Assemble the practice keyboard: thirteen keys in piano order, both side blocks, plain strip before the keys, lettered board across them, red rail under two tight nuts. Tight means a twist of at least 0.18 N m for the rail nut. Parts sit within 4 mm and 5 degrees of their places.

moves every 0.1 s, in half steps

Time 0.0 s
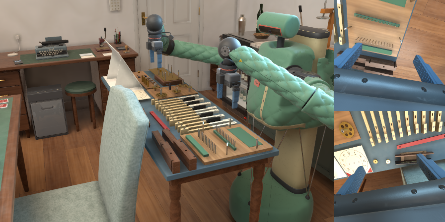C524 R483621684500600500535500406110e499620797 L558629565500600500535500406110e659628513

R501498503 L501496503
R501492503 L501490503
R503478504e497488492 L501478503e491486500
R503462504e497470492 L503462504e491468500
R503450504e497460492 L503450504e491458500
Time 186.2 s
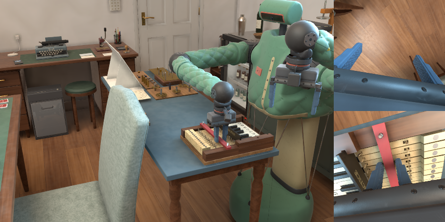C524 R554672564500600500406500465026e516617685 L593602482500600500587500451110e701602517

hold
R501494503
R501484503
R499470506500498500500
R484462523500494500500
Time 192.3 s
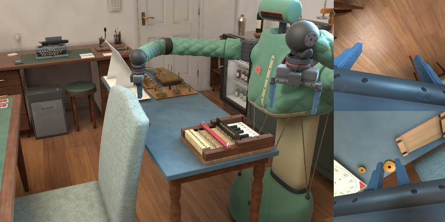C524 R462661671500600499498499400024e497618794 L593602482500600500587500451110e702602517

R567480422500474500500e485488427
R570490421500472500500
R570496421500472500500
R570500421500472500500
R567498422500472500500
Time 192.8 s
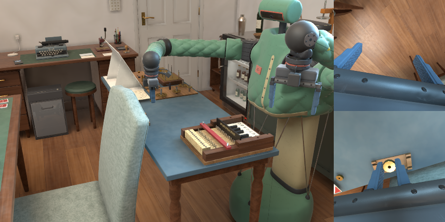C524 R478660650500600500521500402024e493616776 L593602482500600500587500451110e702602517

R570496421498470499500
R570496421498472499500
R568496420498472499500
R569496418500472500500e504496403
R570496421500472500500
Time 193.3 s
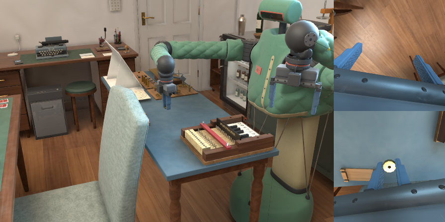C524 R499660625500600500549500413024e493615754 L593602482500600500587500451110e702602517

R569496423499472502500
R567496422497472501500
R567498422498472499500
R569498423500472500500
R570496419500472500500
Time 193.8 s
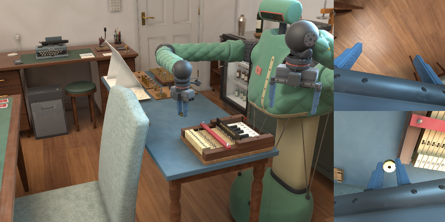C524 R515660605500600500569500428024e496615730 L593602482500600500587500451110e702602517

R570496419500472500500
R570496421497472501500
R566496424497472501500
R566496424500472500500
R570496421500472500500
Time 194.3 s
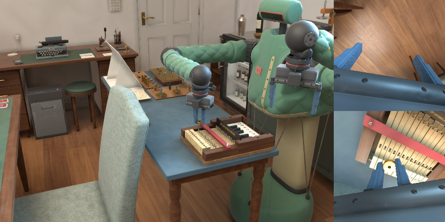C524 R535660580500600501587500451024e505614705 L593602482500600500587500451110e701602517

R570496419497472501500
R567496422497472501500
R569498423500472500500
R569500423500472500500
R561506430497474501500
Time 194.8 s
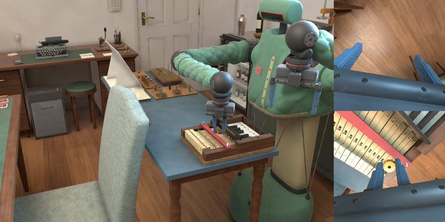C524 R553660557500600501597500476024e518613682 L593602482500600500587500451110e701602517

R552512441497478501500
R533516465498488499500
R514516485498494499500
R503510499
hold
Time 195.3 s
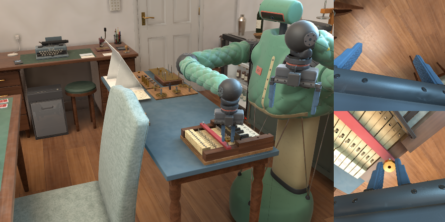C524 R559665550500600500599500484024e525615673 L592602482500600500587500451110e701601517

hold
hold
hold
R501500503
R501502503
